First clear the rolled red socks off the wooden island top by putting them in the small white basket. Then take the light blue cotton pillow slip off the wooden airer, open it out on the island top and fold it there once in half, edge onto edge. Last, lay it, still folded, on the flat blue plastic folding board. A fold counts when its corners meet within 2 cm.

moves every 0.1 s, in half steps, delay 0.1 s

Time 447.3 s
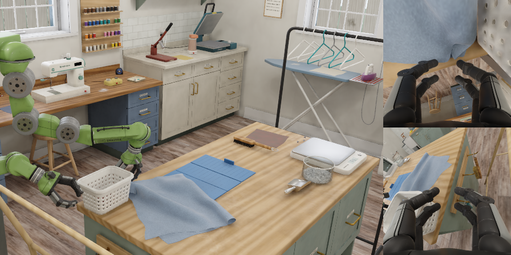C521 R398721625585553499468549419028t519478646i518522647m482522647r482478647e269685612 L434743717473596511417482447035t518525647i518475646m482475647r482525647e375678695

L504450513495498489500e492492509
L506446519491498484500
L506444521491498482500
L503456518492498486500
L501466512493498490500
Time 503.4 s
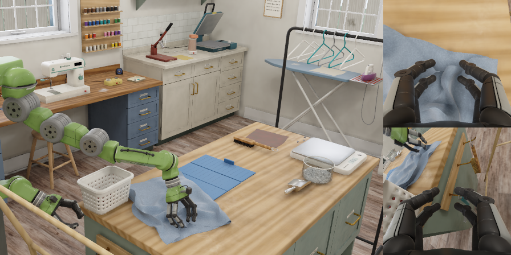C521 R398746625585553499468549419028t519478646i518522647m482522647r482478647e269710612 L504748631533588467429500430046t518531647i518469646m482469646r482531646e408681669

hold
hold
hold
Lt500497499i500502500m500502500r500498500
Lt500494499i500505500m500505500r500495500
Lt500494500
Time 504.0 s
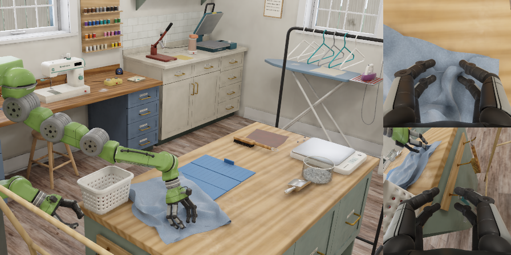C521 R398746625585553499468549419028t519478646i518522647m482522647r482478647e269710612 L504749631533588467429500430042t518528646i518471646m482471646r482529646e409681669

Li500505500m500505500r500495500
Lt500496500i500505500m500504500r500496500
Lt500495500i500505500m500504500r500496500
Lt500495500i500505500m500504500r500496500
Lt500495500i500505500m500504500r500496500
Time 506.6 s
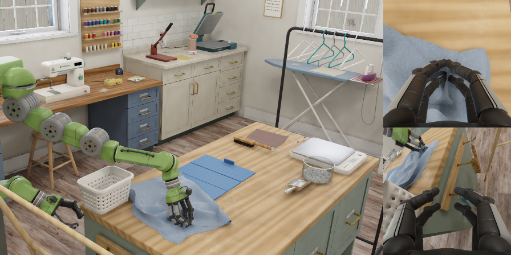C521 R398746625585553499468549419028t519478646i518522647m482522647r482478647e269710612 L504748631533588467429500430000t519502646i518493648m482494647r482509647e409681669

Li500549459
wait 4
L493498498
L491496497
L488496495
L490496495
L491498497
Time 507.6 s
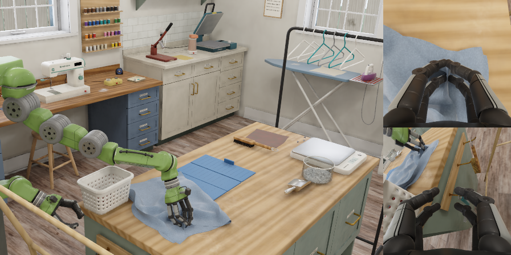C521 R398746625585553499468549419028t519478646i518522647m482522647r482478647e269710612 L503748630533588467429500430000t519502646i518493648m482494647r482509647e407684669

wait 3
Lt500471479i500545464m500541468r500457467
Lt500490491i500524483m500521485r500477485
Lt500512499i500495496m500494497r500504497
Lt500520501i500483499m500484500r500514500
Lt500518501m500482501r500517501
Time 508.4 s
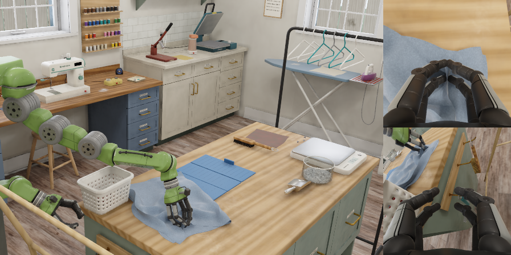C521 R398746625585553499468549419028t519478646i518522647m482522647r482478647e269710612 L502748630533588467429500430000t519508645i518494645m482491645r482509645e407684669

Li500486502m500485502r500514502
Lt500504500m500494501r500506501
Lm500499500r500501500
Lm500501500r500499500
hold
Lm500501500
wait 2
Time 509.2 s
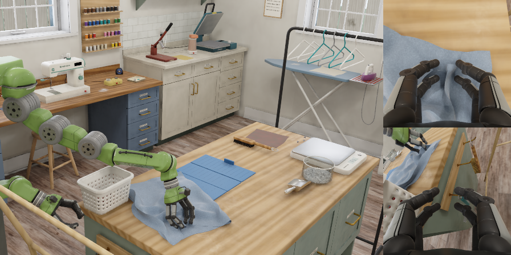C521 R398746625585553499468549419028t519478646i518522647m482522647r482478647e269710612 L502748630533588467429500430030t519523647i518477647m482477647r482523647e407684669

L496486501t500505500i500494500m500495500r500506500
L496472501t500510500i500490500m500490500r500510500
L496458501t500509500m500491500
L496452499
L494448502
L490446509503502503500
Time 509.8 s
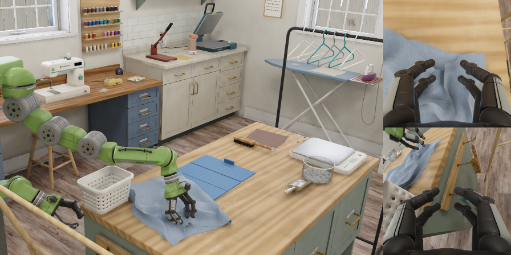C521 R398746625585553499468549419028t519478646i518522647m482522647r482478647e269710612 L502740630533588467429500430049t519533647i518468647m482468647r482532647e406684669

L482440524507504508500
L475438536512506513500
L475444536512506513500
L479456529511506509500
L484474517506504507500
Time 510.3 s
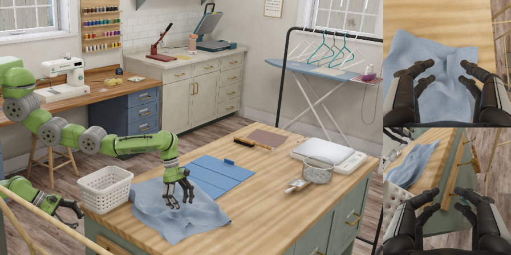C521 R398746625585553499468549419028t519478646i518522647m482522647r482478647e269710612 L498726637525593472426500432050t519533647i518467647m482467647r482533647e407677671

L492490507503502503500
hold
hold
L496496499
R496490501e502490501 L496488499e503498497
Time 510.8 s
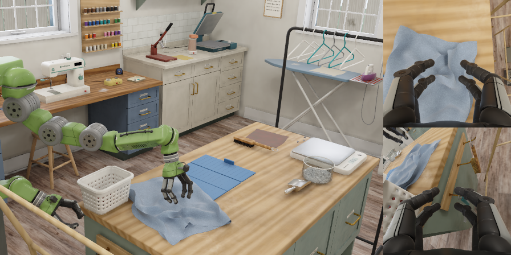C521 R398746625585553499468549419028t519478646i518522647m482522647r482478647e269710612 L497725638523594474425500433050t519533647i518467647m482467647r482533647e408676671

R496474501e502482501 L496474499e503488497
R498470499e502480501 L496468501e504478499
R498474499e504480501 L496472501e502476499
R498480499e504482501 L496480499e502480499
R496482501e502482501 L496480499e501480498
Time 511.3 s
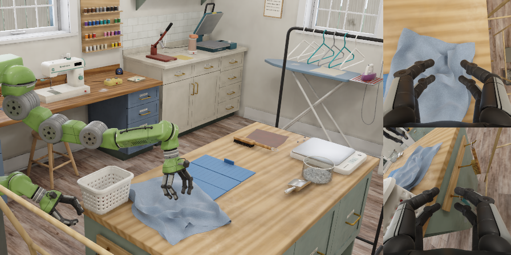C521 R398741625585553499468549419028t519478646i518522647m482522647r482478647e269705612 L497719638523594474425500433050t519533647i518467647m482467647r482533647e408672671

R496482501e502482501 L496482499e501480498
R498480501e502482501 L496480501e502480499
R498480499e504484501 L496480501e502480499
R498482499e502484501 L496480501e502480499
R496482501e502482501 L496480499e501480498
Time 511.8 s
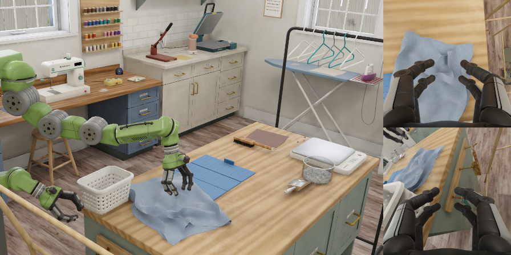C521 R398736625585553499468549419028t519478646i518522647m482522647r482478647e269701612 L497715638523594474425500433050t519533647i518467647m482467647r482533647e408668671

R496480501e502482501 L496480499e501480498
R496480499e502482501 L496478499e501480498
R498482499e502484501 L496480499e502480499
R498482501e504484501 L496480499e502480499
R498480501e504482501 L496480501e502480499
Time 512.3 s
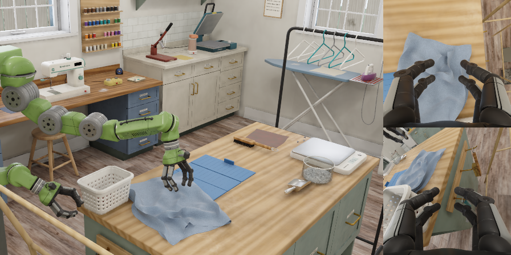C521 R398731625585553499468549419028t519478646i518522647m482522647r482478647e269696612 L497710638523594474425500433050t519533647i518467647m482467647r482533647e408663671

R496480499e502482501 L496480501e502480499
R496482499e502482501 L496480501e502480499
R496482499e502482501 L496480499e501480498
R498480501e504482501 L496480499e501480498
R498482501e504484501 L496480499e501480498
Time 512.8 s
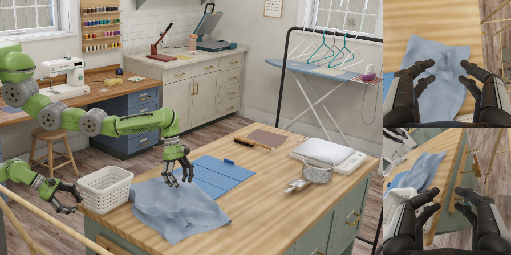C521 R398727625585553499468549419028t519478646i518522647m482522647r482478647e269691612 L497705638523594474425500433050t519533647i518467647m482467647r482533647e408658671

R498482501e504484501 L496480499e502480499
R496482499e502484501 L496482501e502482499
R496484499e502484501 L496482501e502482499
R496484499e502484501 L496482501e502482499
R498486501e504486501 L496484499e501482498
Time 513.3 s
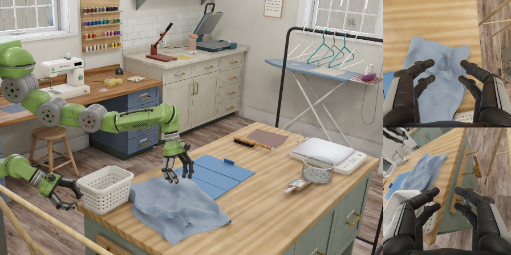C521 R398723625585553499468549419028t519478646i518522647m482522647r482478647e269687612 L497701638523594474425500433050t519533647i518467647m482467647r482533647e408654671

Re504488501 Le501486498
Re504490501 Le499492498
R496498499
hold
hold
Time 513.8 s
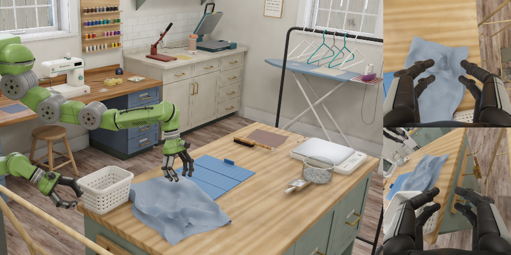C521 R398722625585553499468549419028t519478646i518522647m482522647r482478647e269685612 L497700638523594474425500433050t519533647i518467647m482467647r482533647e408653671

L491496511501500502500
L483496526503502503500
L470498548504504505500
L460500568506504507500
L449500590507506510500
